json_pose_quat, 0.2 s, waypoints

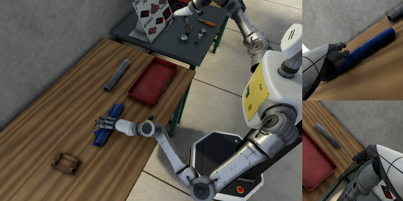R 539 -378 1069, 0 0 -100, 100 0 0, 104, tips 9 -10 133, 25 112 135, 7 113 135, -11 113 131. L 764 211 809, 42 -4 -91, -90 9 -42, 37, tips 31 -107 99, 29 -155 105, 5 -165 110, -19 -157 106. Base. Camera 534 756 1803, 7 -62 -78, -98 -17 5
{"right": {"position": [0.539, -0.378, 1.069], "rotation": [0.001, -0.707, -0.707, 0.000], "gripper": 0.104, "thumb": [0.009, -0.010, 0.133], "index": [0.025, 0.112, 0.135], "middle": [0.007, 0.113, 0.135], "ring": [-0.011, 0.113, 0.131]}, "left": {"position": [0.764, 0.211, 0.809], "rotation": [0.145, -0.655, 0.724, -0.161], "gripper": 0.037, "thumb": [0.031, -0.107, 0.099], "index": [0.029, -0.155, 0.105], "middle": [0.005, -0.165, 0.110], "ring": [-0.019, -0.157, 0.106]}, "base": [0.000, 0.000, 0.000]}

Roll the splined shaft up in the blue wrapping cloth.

{"left": {"position": [0.766, 0.211, 0.807], "rotation": [0.144, -0.655, 0.725, -0.158], "gripper": 0.040, "thumb": [0.030, -0.104, 0.102]}, "base": [0.000, -0.001, 0.000]}
